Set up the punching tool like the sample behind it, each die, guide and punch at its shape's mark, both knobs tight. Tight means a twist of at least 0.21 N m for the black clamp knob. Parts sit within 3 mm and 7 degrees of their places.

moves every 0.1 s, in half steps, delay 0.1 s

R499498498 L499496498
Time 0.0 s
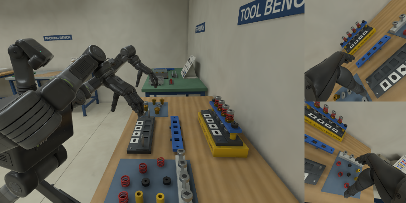C521 R473564397500600500597500474096t515488623i521606624m504606625r487607622l472604602e433539329 L488566494500600500403500526096t515512623i521394624m504394625r487393622l472396602e412560539

B500503501
B499510504
R498498501 B498520508
B497531513
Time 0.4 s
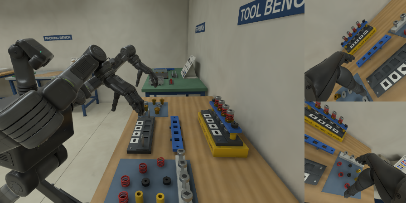C521 R474564401500600500597500475096t515488623i521606624m504606625r487607622l472604602e435539334 L488566498500600500403500525096t515512623i521394624m504394625r487393622l472396602e412560543

B496540516
B494548519
L497500503 B493553521
B493557523
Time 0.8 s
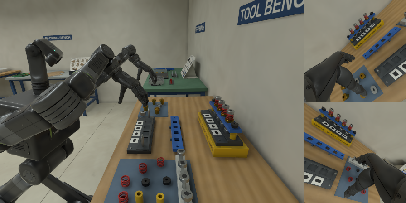C521 R477564427500600500598500480096t515488623i521606624m504606625r487607622l472604602e441538356 L486566524500600500402500520096t515512623i521394624m504394625r487393622l472396602e407560564

B494558524
B493559524
B493556523
B494553521
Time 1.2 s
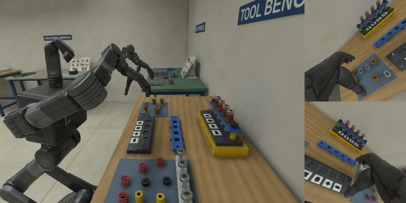C521 R479564458500600500599500487096t515488623i521606624m504606625r487607622l472604602e448539384 L482566555500600500401500513096t515512623i521394624m504394625r487393622l472396602e400560590

B495546518
B496538515
B497528511
B499518507
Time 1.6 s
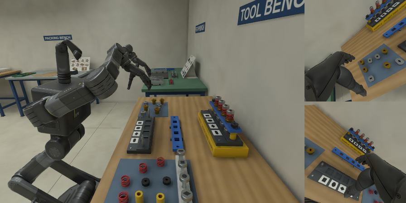C521 R479564479500600500600500491096t515488623i521606624m504606625r487607622l472604602e451539404 L477566577500600500400500509096t515512623i521394624m504394625r487393622l472396602e394559608

hold
hold
hold
hold
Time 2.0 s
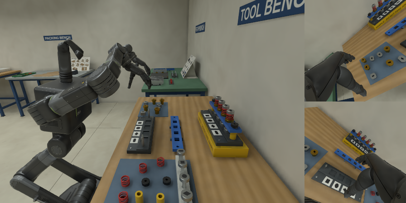C521 R479564480500600500600500492096t515488623i521606624m504606625r487607622l472604602e452539406 L477566578500600500400500508096t515512623i521394624m504394625r487393622l472396602e393559610

hold
hold
hold
hold
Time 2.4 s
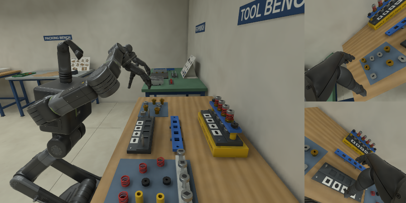C521 R479564482500600500600500492096t515488623i521606624m504606625r487607622l472604602e452539407 L477566579500600500400500508096t515512623i521394624m504394625r487393622l472396602e394560610

hold
R496492498 L497492497
R496478500e488468501 L496478498e491478500
R494458499e477440498 L496458500e480448500
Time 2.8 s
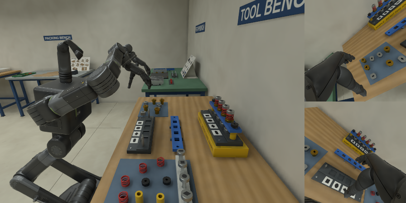C521 R479562481500600500600500492096t515488623i521606624m504606625r487607622l472604602e451537407 L477565579500600500400500508096t515512623i521394624m504394625r487393622l472396602e393558610

R495442497499500497500e470424497 L494440499499500497500e473422496
R493440497e475434502 L495440497e474416494
R499450497e481446502 L499450497e482430496
R501456498e484448501 L503456499e488436497
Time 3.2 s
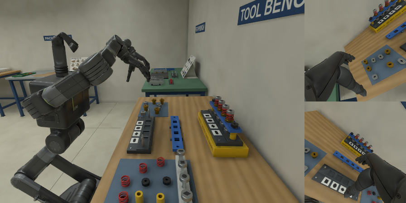C521 R478551481501600499600499492096t515488623i521606624m504606625r487607622l472604602e446523406 L476554579501600500400501508096t515512623i521394624m504394625r487393622l472396602e388542609

R503462499502500501500e487450500 L504460497e490440498
R503464499e487450499 L504462497502500501500e492444498
R502478496e492462498 L502476496e496462500
R502494496 Le499486502
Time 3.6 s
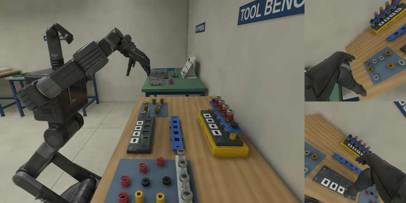C521 R478545482501600500600499492096t515488623i521606624m504606625r487607622l472604602e443514406 L476547579500600500400500508096t515512623i521394624m504394625r487393622l472396602e386531608

hold
L501500498
R499496497500500500500
hold
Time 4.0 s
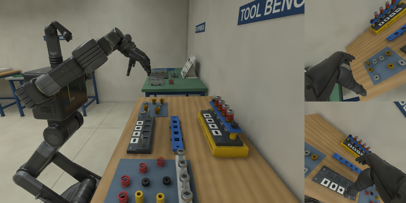C521 R479545482500600500600500492096t515488623i521606624m504606625r487607622l472604602e443514406 L477548579500600500400500509096t515512623i521394624m504394625r487393622l472396602e386531609

E498500
E481503
E451509
E418515
E395520
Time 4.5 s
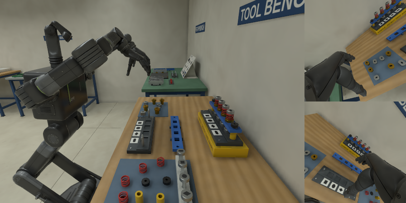C521 R479545481500600500600500492096t515488623i521606624m504606625r487607622l472604602e443514406 L477547579500600500400500508096t515512623i521394624m504394625r487393622l472396602e386531609

E393520
E412516
hold
hold
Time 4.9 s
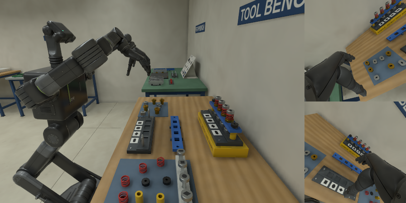C521 R479545481500600500600500492096t515488623i521606624m504606625r487607622l472604602e443514406 L477547579500600500400500508096t515512623i521394624m504394625r487393622l472396602e386531609

hold
hold
hold
hold
hold
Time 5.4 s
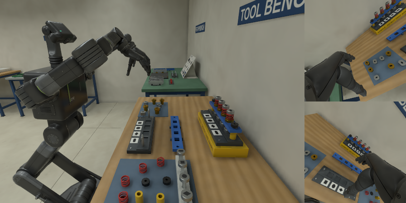C521 R479545481500600500600500492096t515488623i521606624m504606625r487607622l472604602e443514406 L477547579500600500400500508096t515512623i521394624m504394625r487393622l472396602e386531609

hold
Rr500497501
Ri501500500m501500500r500476499l501488505
Ri502500500m502500500r501442481l505457504
Ri502500500r502442455l507438480
Rr503466451l505453456
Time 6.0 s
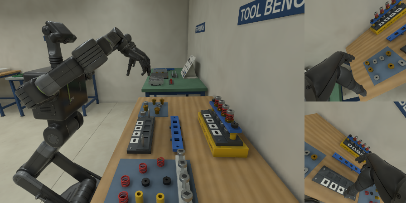C521 R479545481500600500600500492096t515488623i523605624m506606625r489548600l476557603e443514406 L477547579500600500400500508096t515512623i521394624m504394625r487393622l472396602e386531609

Rl502481459
Rl500499479
Rl501500495
Rr500500496l501501496
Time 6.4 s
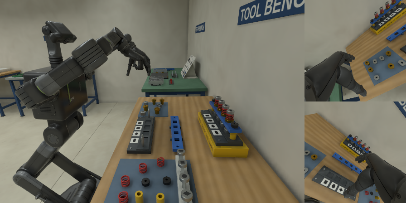C521 R479545481500600500600500492096t515488623i523606624m506606625r490540570l479538562e443514406 L477547579500600500400500508096t515512623i521394624m504394625r487393622l472396602e386531609

Rr500501497 Lr500504501
Rr500500498l500500499 Li501500500m501500500r500524499l501512505
Rr500500499l500500499 Li502500500m502500500r501557481l505543504
Rl500500499 Li502500500r502558455l507562480
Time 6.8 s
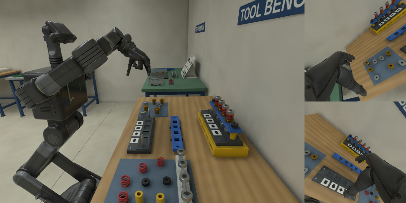C521 R479545481500600500600500492096t515488623i523606624m506606625r490540567l479539560e443514406 L477547579500600500400500508096t515512623i522395624m505394625r487426618l474415609e386531609

Rl500501500 Lr503535451l505547456
Lr501509470l502519459
Ll500501479
Lr500500498l501500495
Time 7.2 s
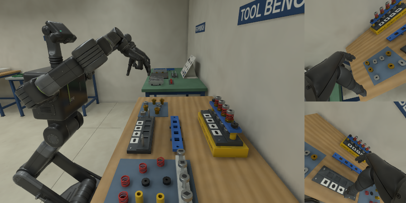C521 R479545481500600500600500492096t515488623i523606624m506606625r490540566l479540560e443514406 L477547579500600500400500508096t515512623i523394624m506394625r490460570l478462563e386531609

Rl500499500 Lr500500498l501500498
R498498500502500502500 Ll501500498
R494502503507500505500 Lr500500498
R489506508511498509500e499500496 Lr500500498
R485510512518498514500e498502488 Ll500499499
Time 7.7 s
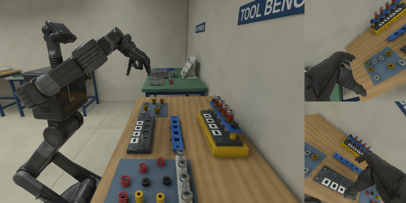C521 R478546482498600503600502492096t515488623i523606624m506606625r490540566l479539560e443514405 L477547579500600500400500508096t515512623i523394624m506394625r490461568l479462561e386531609

R478512517524498517500e500506484
R473514522531498522500e501512478 Lr500499499
R465510527538498527500e501512474
R460506532545500534500e500516470
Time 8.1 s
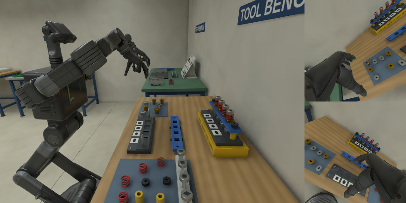C521 R473548487486597520599516495096t515488623i523606624m506606625r490540566l479539560e443516401 L477547579500600500400500508096t515512623i523394624m506394625r490460567l479461560e386531609

R452498535550502540500e499518466
R448488535554506545500e499522462
R446472533560510553500e496522458
R446458531562514558500e494524454
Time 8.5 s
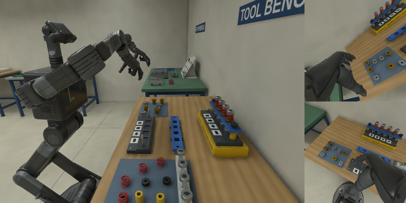C521 R463546496462577551590543503096t515488623i523606624m506606625r490540566l479539560e443520393 L477547579500600500400500508096t515512623i523394624m506394625r490460566l479461560e386531609

R451440527567518566500e494530452
R460422519570522571500e491532449
R477408507571526577500e487532445
R493394495574532585500e485536446
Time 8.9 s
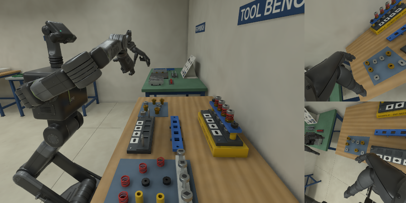C521 R454532502447524581565574520096t515488623i523606624m506606625r490540566l479539560e441525383 L477547579500600500400500508096t515512623i523394624m506394625r490460566l479461560e386531609

R517390478573536591500e480536442
R543388456574538599500e479536446
R570400436572540601500e474538445
R594418415571542608500e470540443
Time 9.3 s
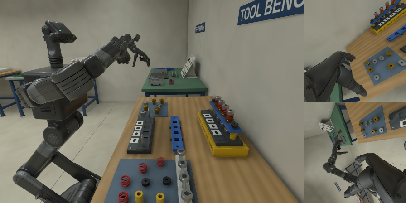C521 R460508497477455586521584549096t515488623i523606624m506606625r490540566l479539560e436532372 L477547579500600500400500508096t515512623i523394624m506394625r490460566l479461560e386531609

R611444396569544610500e469542446
R619474381567546612500e465536448 Le500496500
R625512366566548614500
R620550355562548613500
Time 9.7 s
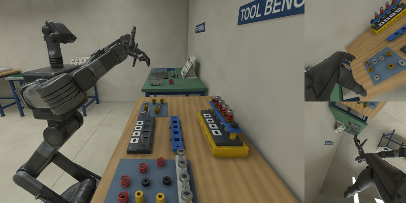C521 R485499475547430553487554583096t515488623i523606624m506606625r490540566l479539560e429538361 L477547579500600500400500508096t515512623i523394624m506394625r490460566l479461560e386531609

R608582344559550611500e453532452
R593610336559554611500e451534454
R570632331557554607500e448534457
R546642330554554602500e444526459
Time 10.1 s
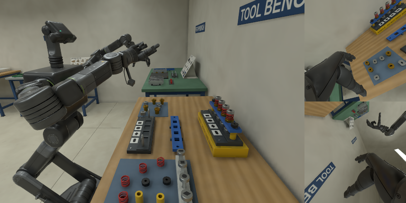C521 R507518443597476506496507600096t515488623i523606624m506606625r490540566l479539560e419545352 L477547579500600500400500509096t515512623i523394624m506394625r490460566l479461560e386531609

R521648328555558598500e436524456
R496644333553558592500e436522462
R476634338552556584500
R459622344551556578500
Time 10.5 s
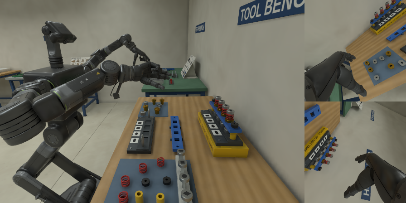C521 R510550408585544473539481590096t515488623i523606624m506606625r490540566l479539560e406549344 L477547579500600500400500508096t515512623i523394624m506394625r490460566l479461560e386531609

R447608358549554568500
R436594369549552562500
R432576386546550554500
R430562402541546549500
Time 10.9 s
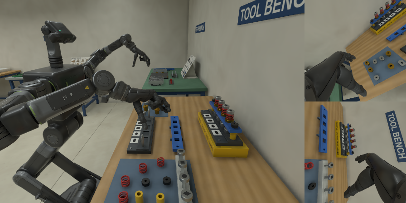C521 R497573381544585472576481562096t515488623i523606624m506606625r490540566l479539560e392551339 L477547579500600500400500509096t515512623i523394624m506394625r490460566l479461560e386531609

R432550416538540541500
R438538432535534534500
R446528445530530528500
R454520458523526523500
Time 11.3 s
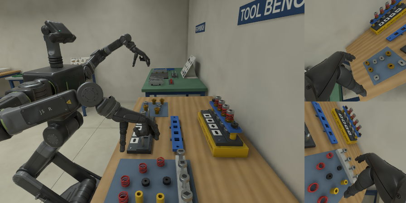C521 R482583366514598488593491535096t515488623i523606624m506606625r490540566l479539560e382552337 L476547579500600500400500508096t515512623i523394624m506394625r490460566l479461560e386531609

R464514471519520518500
R473510479514514512500
R484504486507508509500
hold
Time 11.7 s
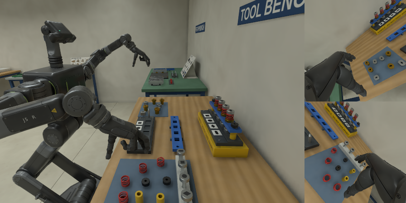C521 R475586360502600500597498522096t515488623i523606624m506606625r490540566l479539560e377552337 L476547579500600500400500508096t515512623i523394624m506394625r490460566l479461560e386531609

hold
R502500502500500500500
hold
R500500500
L504506497t500496501i500507501m500504500
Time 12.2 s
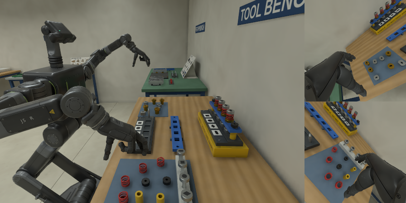C521 R475586360500600500598500522096t515488623i523606624m506606625r490540566l479539560e378552337 L476547579500600500400500508096t515512623i523394624m506394625r490460566l479461560e386531609

L513526492t500490501i500513501m500510500
L526552486498502500500t500489501i500514500m500512500
L540574483498504500500t500487500i501511500m500512500
L548588479500504500500t500488500i501511500m500512500
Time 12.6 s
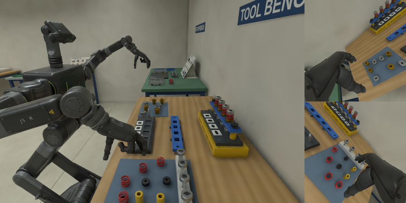C521 R474586360500600500598500522096t515488623i523606624m506606625r490540566l479539560e378552337 L480554577500600500400500509079t515501624i523410625m506405625r490460566l479461560e389532609

L549592477500504500500t500488500i500506500m500512500
L549592475500506500500t500494500i500504500m500505500
L549592475500506498500t500499500
L549594475500506498500t500492500i500506500m500504500r500500498l500500499
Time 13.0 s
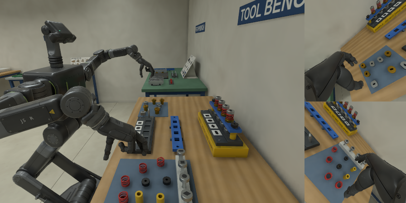C521 R475586360500600500598500522096t515488623i523606624m506606625r490540566l479539560e378552337 L489572572499600500401499513057t515489624i524418625m506417625r490460566l479461560e395529607

L551594477500506498500t500501500i500501500m501500500r500500499l500501500
L551592477500506498500t500492500i499503500m500505500r500500499l500500499
L551594477500506498500t500502500i500498500m501500500r500500501l500500501
L549592477m500500499
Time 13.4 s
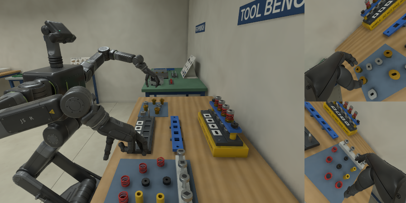C521 R475586360500600500598500522096t515488623i523606624m506606625r490540566l479539560e378552337 L499591568500600500401500517049t515484625i523421625m506420625r490460565l479461559e408524602

L546588480500504498500m500499500
L540578481
L528562486
L519540491
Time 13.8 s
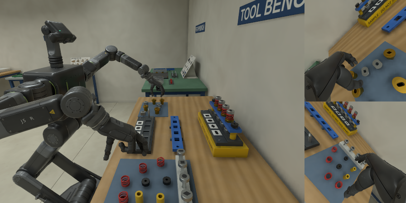C521 R475586360500600500598500522096t515488623i523606624m506606625r490540566l479539560e378552337 L508609563499600500402499519053t515487624i524419625m506419625r490460566l478461560e421525596

L508516497
hold
hold
hold
